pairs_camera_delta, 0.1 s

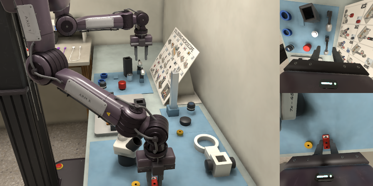R 46 282 807, 1 87 49, 99 -7 11, 22. L 7 -189 1366, 1 87 49, 99 -7 11, 40. Base. Camera 655, -1 -87 -49

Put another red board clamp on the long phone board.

R: position x=-1 y=-5 z=-3 grip=-13 | L: position x=+0 y=+0 z=+0 | base forward=+0 left=+0 turn_left=+0.0
